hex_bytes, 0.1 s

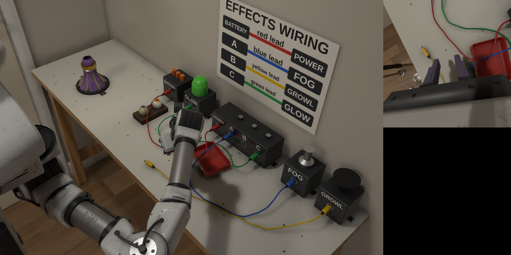R -57 836 833, -21 87 45, 90 0 43, 33. Base. Camera 923, 0 67 75, 100 1 0

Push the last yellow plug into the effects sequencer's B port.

85874D89B89A8096EFB1D800800800
